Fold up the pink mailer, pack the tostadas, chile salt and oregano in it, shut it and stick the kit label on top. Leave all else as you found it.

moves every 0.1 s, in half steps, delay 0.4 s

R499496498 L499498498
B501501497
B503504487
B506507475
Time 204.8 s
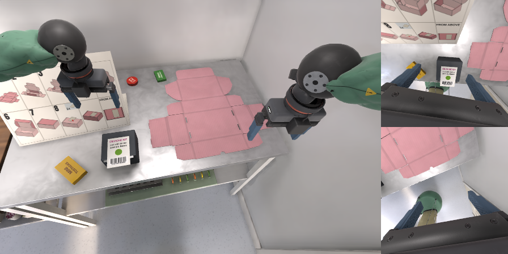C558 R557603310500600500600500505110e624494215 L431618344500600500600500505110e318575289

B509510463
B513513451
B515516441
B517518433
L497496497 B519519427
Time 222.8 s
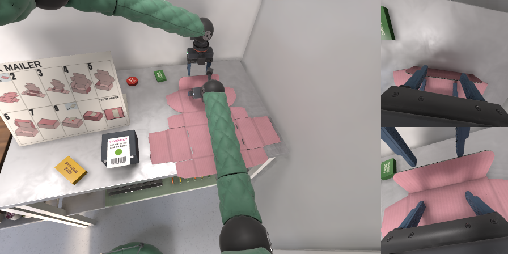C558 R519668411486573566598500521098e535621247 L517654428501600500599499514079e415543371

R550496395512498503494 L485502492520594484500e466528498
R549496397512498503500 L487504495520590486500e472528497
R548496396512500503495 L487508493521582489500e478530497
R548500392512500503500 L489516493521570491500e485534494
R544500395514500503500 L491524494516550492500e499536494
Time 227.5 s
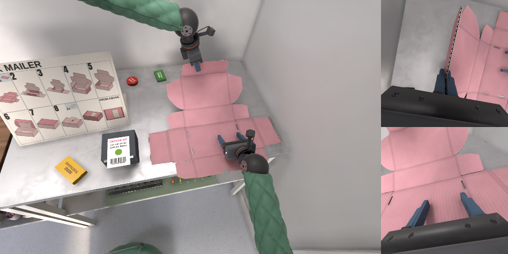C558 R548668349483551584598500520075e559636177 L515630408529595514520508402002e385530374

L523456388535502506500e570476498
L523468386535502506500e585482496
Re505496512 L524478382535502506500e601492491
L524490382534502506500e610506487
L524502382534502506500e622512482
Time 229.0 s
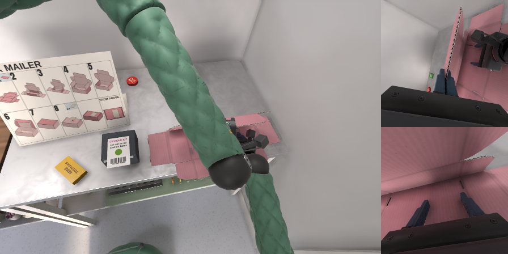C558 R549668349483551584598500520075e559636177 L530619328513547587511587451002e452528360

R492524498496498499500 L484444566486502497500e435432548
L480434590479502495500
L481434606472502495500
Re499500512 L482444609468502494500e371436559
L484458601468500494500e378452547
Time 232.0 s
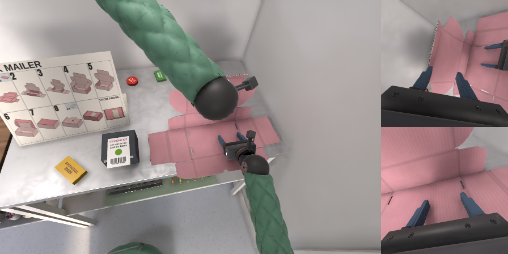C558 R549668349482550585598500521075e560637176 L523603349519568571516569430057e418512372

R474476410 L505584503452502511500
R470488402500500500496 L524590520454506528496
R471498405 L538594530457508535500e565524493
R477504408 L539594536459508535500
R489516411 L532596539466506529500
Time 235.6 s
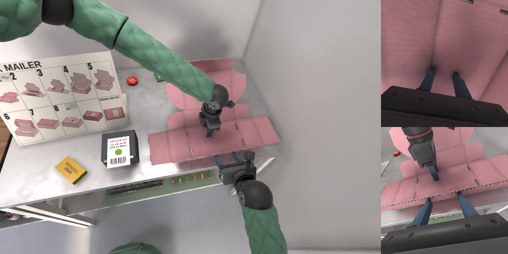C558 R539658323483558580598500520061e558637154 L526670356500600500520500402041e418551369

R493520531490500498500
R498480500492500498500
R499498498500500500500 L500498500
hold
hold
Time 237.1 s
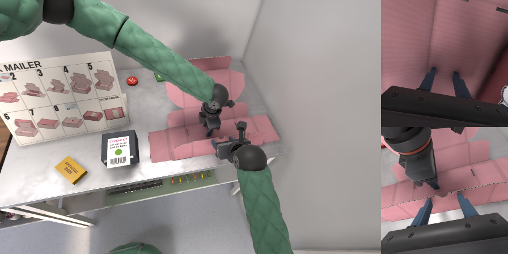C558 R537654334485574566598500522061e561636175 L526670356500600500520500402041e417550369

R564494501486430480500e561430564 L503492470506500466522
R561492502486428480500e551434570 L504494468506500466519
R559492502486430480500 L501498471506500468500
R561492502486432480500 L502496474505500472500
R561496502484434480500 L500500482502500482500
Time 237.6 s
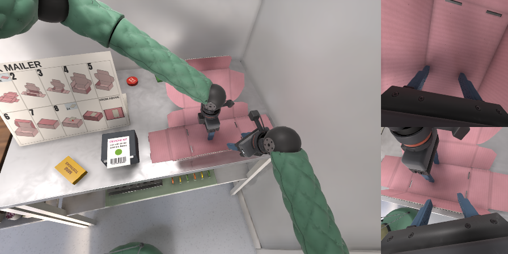C558 R551647332473585546577491563061e583618182 L527668354509600502520500402081e413550370

R565496503484432480500 L500504492
R563494503486432480500 L500508498
R557494503488436481500 L499510498e519506496
R535494500493460488500 L499508498
R513494497498484493500 L497510497
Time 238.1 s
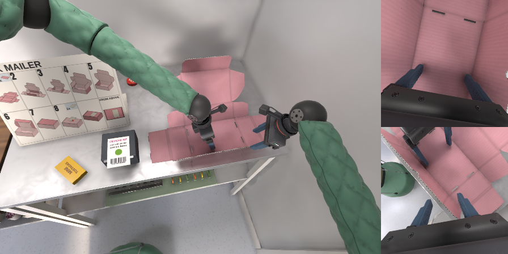C558 R567646333469594515523492597061e594601198 L528668347533594507520500402100e402555370

R501498496
hold
hold
hold
R498526508 L497514497
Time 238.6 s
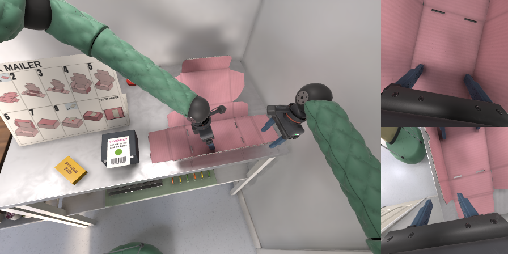C558 R579646334479598496480500598061e598591209 L528669347534594507521500402100e402555370

R497554514 L497518497
R495574513
R497570514500500500500
R493544529
R487508553
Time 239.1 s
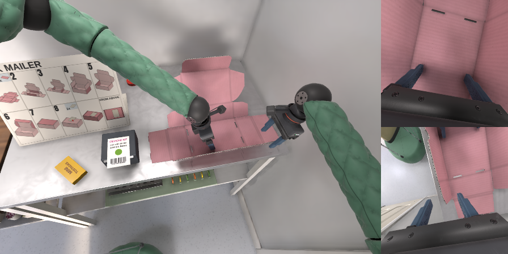C558 R579646334480598496480500598061e597592210 L528669347534594507521500402100e402556370

R485490564
R479494563
R465492553
R447488541
R435490523
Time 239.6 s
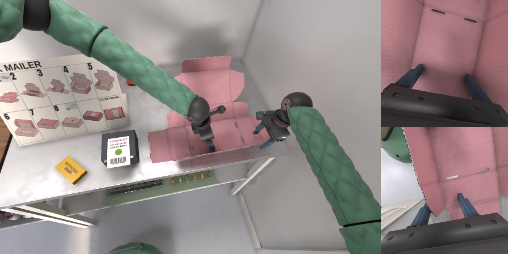C558 R577661342479598495480500598061e590596218 L528669347534594507521500402100e402556370

R430498508
R435510487
R441518471
R457520465
R473516465
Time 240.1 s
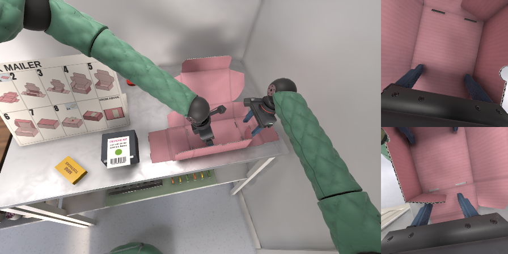C558 R567660354479598495479500598061e584596230 L528669347534594507521500402100e402556370

R487510476
hold
R499498498
hold
R499498496
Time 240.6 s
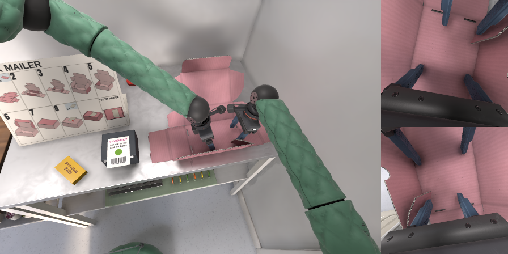C558 R554664348480598495480500598061e582601225 L528669347534594507521500402100e402556370

R495502485
R493506476e504500493
R500496498e499492514
R513474530
R532444547
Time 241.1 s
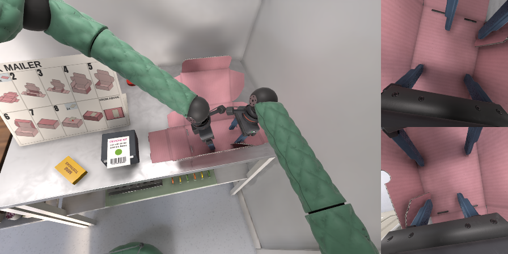C558 R553665347479598495480500598061e582602224 L528669347534594507521500402100e402556370

R549420545
R545402527
R535406517500500498521
R539442544501500494500
R550484582502500492540
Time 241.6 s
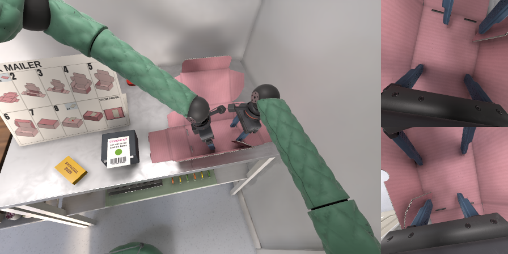C558 R555661350479598496480500598061e583599227 L528669347534594507520500402100e402556370

R552506601500500490521
R549514602501500488509
R529540575501500496500
R506568543500500508500
R485594511498500518500 L499518498
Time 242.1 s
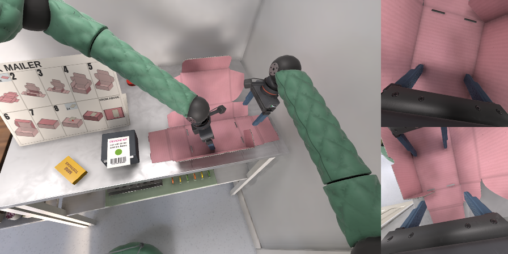C558 R567644363482598496480500598101e584588238 L528669347534594507520500402100e402556370

R475600492497500522500
R487562468
R505508452502500500500e522518466
R517474446503500495500e544508453
R515474448501500496468
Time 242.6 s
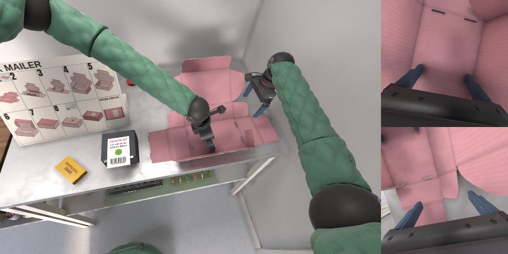C558 R572657380479598494479501598110e569584257 L528669347534594507520500402100e402556370

R497476446501500494500
R475478441502500492500
R455482440
R442488449
R432502465
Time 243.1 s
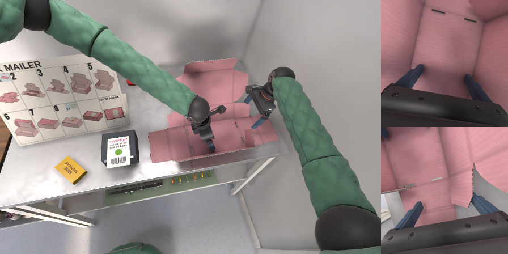C558 R573662370476597495479500598110e575590247 L528669347534594507520500402100e402556370

R429516481
R434526501
R445528514
R462526522
R477516519
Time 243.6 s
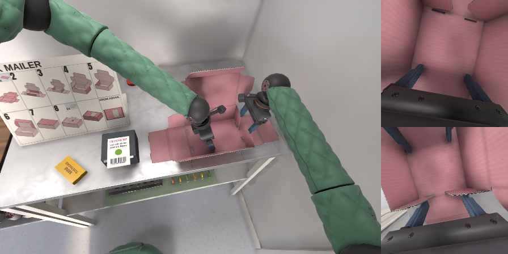C558 R562659357480598496480500598078e582596232 L528669347534594507520500402100e402556370

R501494496
R525466473
R551436469
R560412481e538456495
R553396494
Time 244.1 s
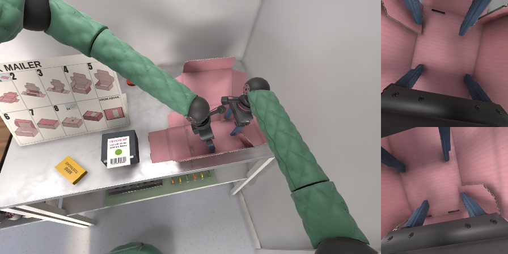C558 R550665359479598495480500598078e575600236 L528669347534594507520500402100e402556370

R533402500
R514438501
R504474501
R500498498
hold
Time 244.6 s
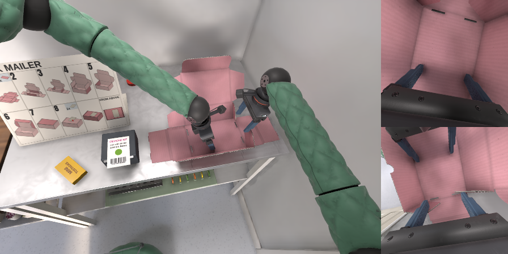C558 R560649356479598496479500598078e585593232 L528669347534594507520500402100e402556370

hold
hold
R501498496
hold
R501498496
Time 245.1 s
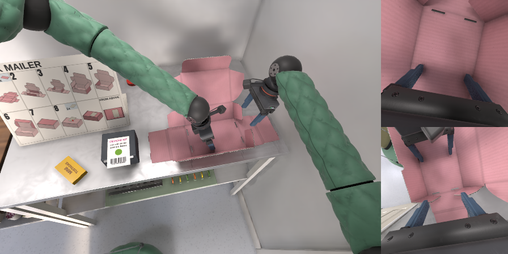C558 R562641356479598496479500598078e587590232 L528669347534594507520500402100e402556370

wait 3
L497494497500500500491
R498500500500500500507 L493464496500500500480
R482508496 L484428490e487460511
R464516489500500502517 L473402483500500500489
R446528483499500506500 L460400476
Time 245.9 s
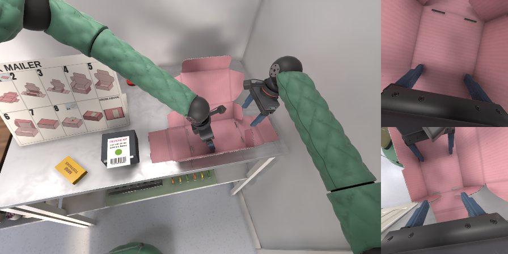C558 R563641356479598495479500598078e587590232 L528669347534594507520500402100e402556370

R443536482499498506505 L454414468500500502495
R446552485499498506500 L447436456499500506500e476464507
R459558490 L444462441498500510496
R473566492 L439482428497500512500
R485566494 L435496419497498514497
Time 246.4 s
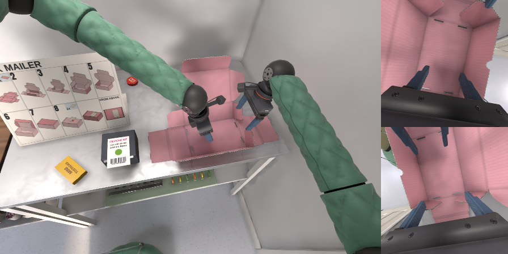C558 R557645355477597495479501598095e585593231 L523653345534594507521500402072e394546372

R491562496 L433500412498498516500e502504500
R497550497 L438498417499500514500e510500500
R499528496502500500500 L462498446e508502500
L485500476499500504500e506506499
hold
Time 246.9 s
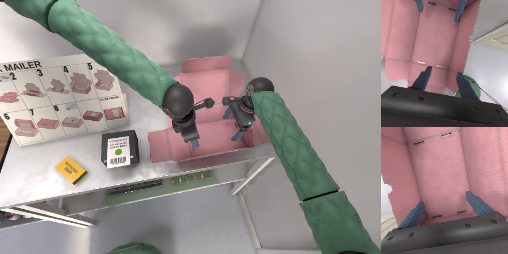C558 R547661352475597494479501598100e579601230 L508643329527596506521500402060e387542373

L500498498
hold
hold
R500496498 L503496497
L503496495
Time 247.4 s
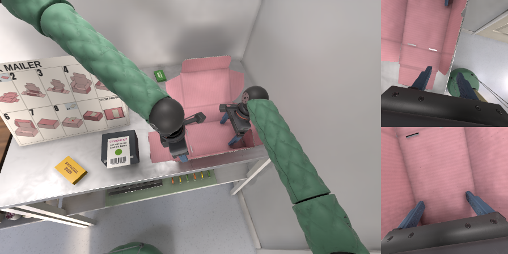C558 R546668352475597494478500598100e577604229 L499643318521598505522500402060e387542373

hold
hold
L501498496
hold
R499500496 L501512496
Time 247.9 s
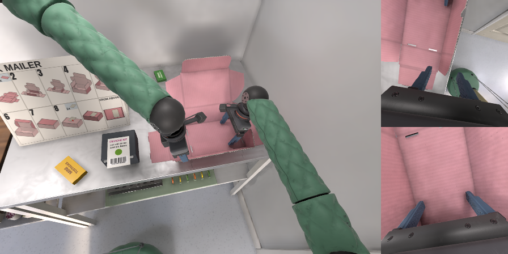C558 R546668352475597494479500598100e577603230 L500643318521598505522500402060e387542373

R499506494 L499546496
R498512493 L497576495
R497514495 L497590497e517552490
R497514497 L496574509e512534493
L492536533
L489502555
L488492567
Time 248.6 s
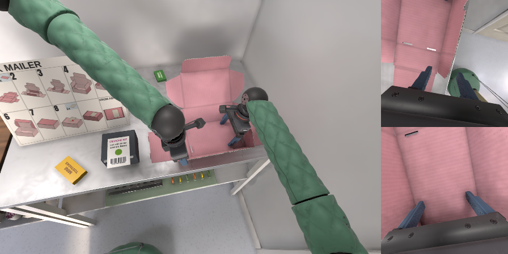C558 R546669352475597494479500598100e577604229 L500652317520598505522500402060e388548372

L494494568
L513488565
L535486558e528480505
L555490546
L562500531
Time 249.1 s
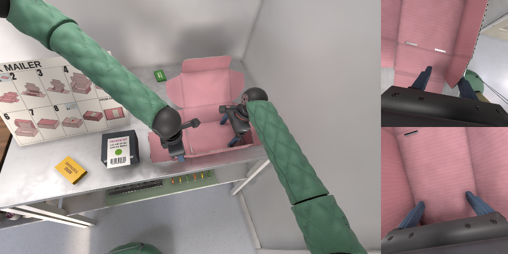C558 R546669352475597494479500598100e577604230 L497661327521598505522500402060e384549372

L565512512500500500500
L561520494
L552520482e563522493
L537516474
L528512470
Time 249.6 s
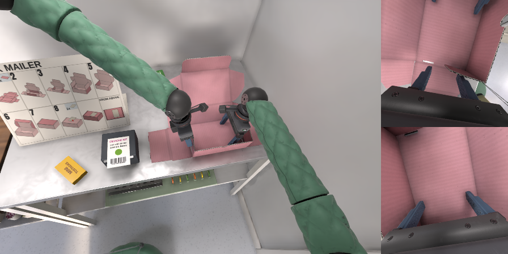C558 R546669352475597494479500598100e577604230 L506660342520598504521500402060e390546372

hold
L492490508
L466466531
L443436532e441454513
L438412518e433442513
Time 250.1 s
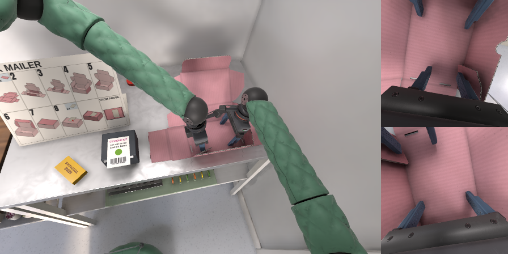C558 R546669352475597494479500598100e577604230 L518665338520598504521500402060e402550371

L452400503e446442510
L459414509500500500521
L442454537501500496500
L421494565502500492540e401490493
L410512577502500490537e394496487
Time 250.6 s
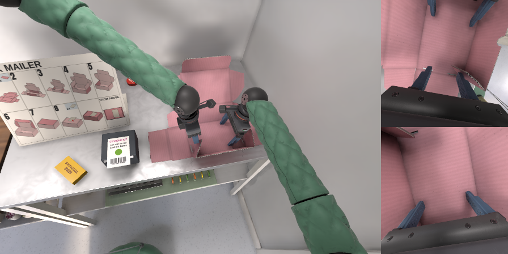C558 R546669352475597494479500598100e577604229 L511657342521598505522500402060e391542373

L422524570502500492522e415504486
L453550548501500494500e461520491
L489578530501500496500e511540497
L520600513e549556501
L526592496e557556501
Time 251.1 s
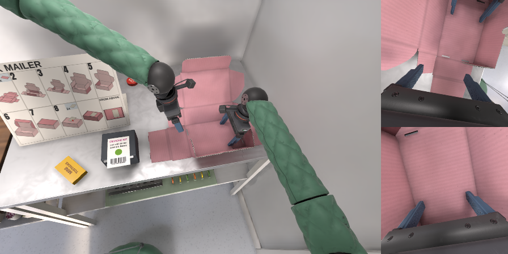C558 R546669352475597494479500598100e577604230 L492644354526596506521500402103e367535372

L518542469
L507490452
L502472447
L509472447499500504468
L529476447497500512500
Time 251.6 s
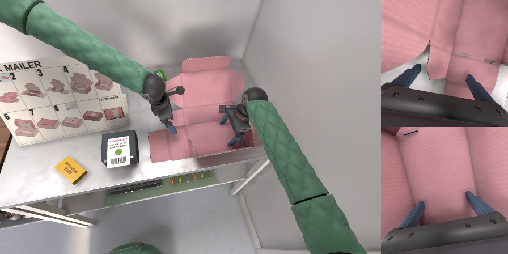C558 R546669352475597494479500598100e577604229 L489665362528596506521500402110e367544370

L552478453496500516500e594492512
L569484459497500512500
L575490477
L575504495
L569516512
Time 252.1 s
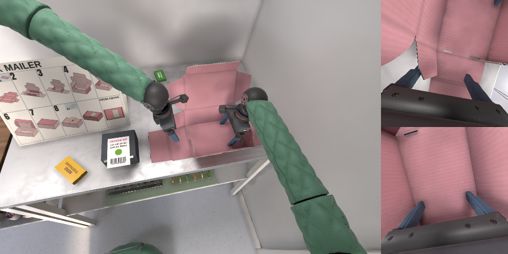C558 R546669352475597494479500598100e577604229 L492660350526596506522500402089e371545371

L554522525e559516496
L537520527e544510496
L517512516
hold
hold
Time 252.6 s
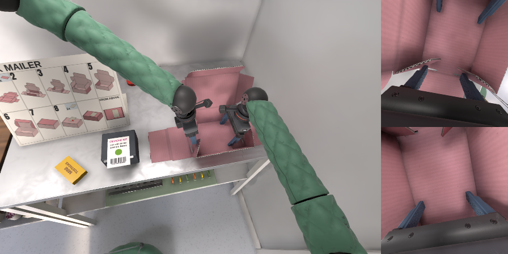C558 R546669352475597494479500598100e577604230 L509660346520598505522500402078e392547372

hold
hold
L504506509
L508510518
L501496496
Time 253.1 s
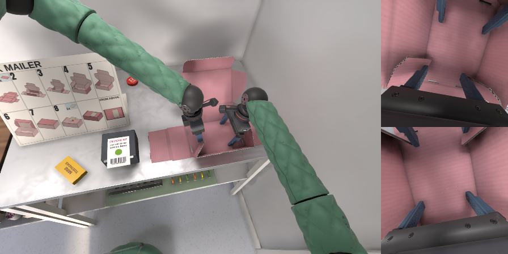C558 R546669352475597494479500598100e577604230 L515664350521598505522500402078e396548372

L488468466
L466436453
L448412459e454452510
L453402474
L464406487500502502500
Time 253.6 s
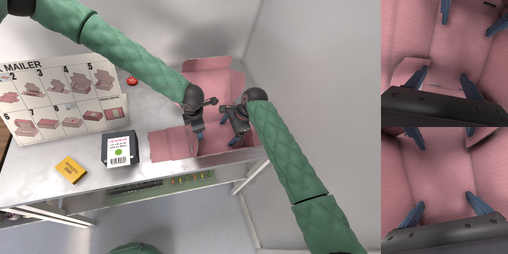C558 R546669352475597494479500598100e577604229 L516665352521598504522500402078e397548372

L462440495498500508500
L449476498497498514494
L429500497495498521500e479482501
L410504499494498523500
L404510496495498521500
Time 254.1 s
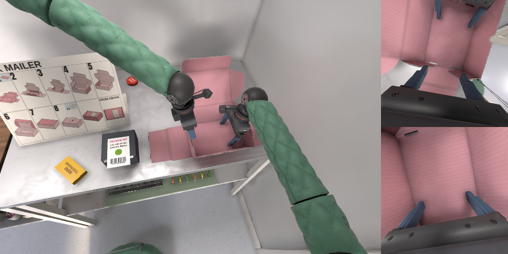C558 R546669352475597494479500598100e577604230 L506644344521598505521500402078e384537374

L406520490496498518500
L412530483
L414540481501500506500e453516491
L420546481e459516490
L432548484
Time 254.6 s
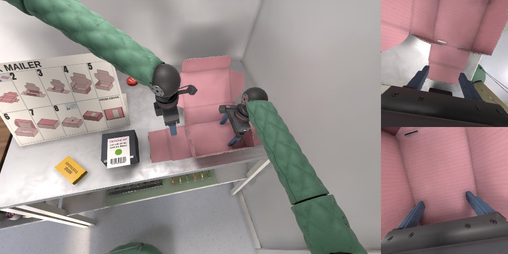C558 R546669352475597494479500598100e577604230 L486642343505600501523500403072e374532373

L450552486
L472554489
L487558495
L497554497e522528501
L500534498
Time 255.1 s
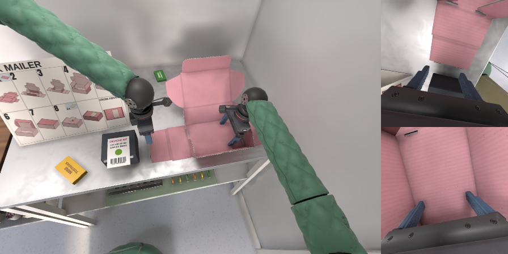C558 R546669352475597494479500598100e577604230 L465653339500600500523500403072e360536370

hold
L500498498
hold
hold
hold
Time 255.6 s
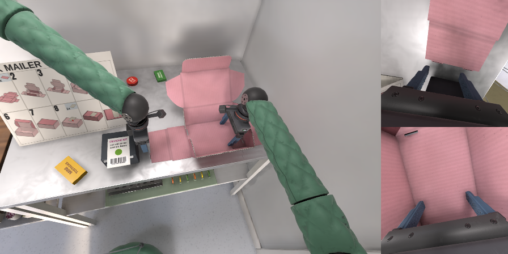C558 R546669352475597494479500598100e577604230 L461667338500600500523500403072e360543369

L502498499
hold
hold
L500496498
hold
hold
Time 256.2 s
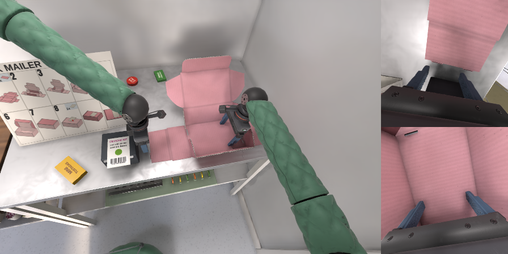C558 R546669352475597494479500598100e577604230 L461667338500600500523500403072e360543369

R497518495 L501510502
R497520495 L502520509
R497522495 L502520507
L501512502500496500500
L506508499500492500500
L512502501500492500500
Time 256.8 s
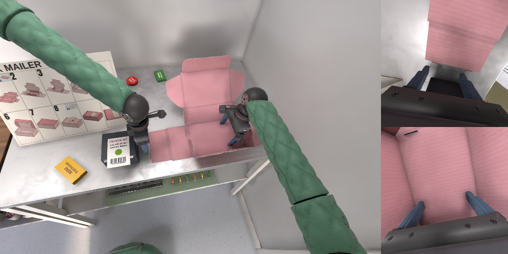C558 R546669352475597494479500598100e577604230 L461668339500600500523500403072e361543369

L514502501502492500500
L514500501500494498500
L516496502495494497500
R495522497500500502500 L516492502489496495500
L514490501485498492500
